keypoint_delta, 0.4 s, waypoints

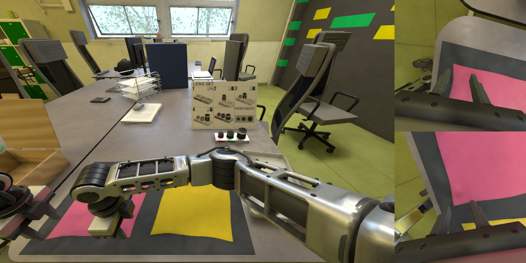R -212 455 166, 0 100 0, -1 0 100, 42. L -440 455 163, 0 100 0, 0 0 100, 42. Base. Camera 498, 0 58 82, 100 0 0

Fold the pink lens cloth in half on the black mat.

R498527501500500499501500499 L502526501499501501499501501 B500500500
